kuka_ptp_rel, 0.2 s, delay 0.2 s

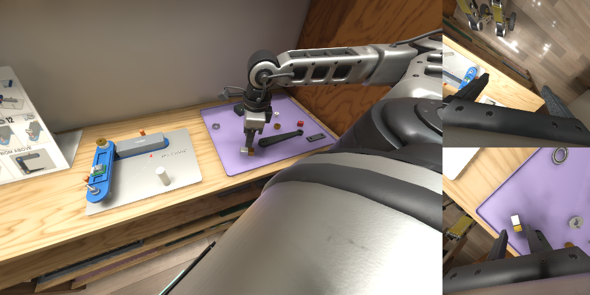R joints 94 91 -100 134 -95 85 2, 286 -338 82, 0 0 -100, 66 -75 0, 37. L joints 3 126 28 112 135 -99 34, 300 310 353, 0 0 -100, 0 100 0, 110. Torso joints 364. Base. Head -42 50. Camera 97 -52 433, 48 -43 -77, -67 -74 0

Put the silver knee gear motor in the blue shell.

R: PTP_REL {A1 -2.37, A2 -0.58, A3 -1.64, A4 -0.63, A5 -2.73, A6 -2.99, A7 0.35}
L: PTP_REL {A1 0.07, A2 -0.04, A3 -0.01, A4 0.04, A5 0.00, A6 -0.03, A7 0.02}
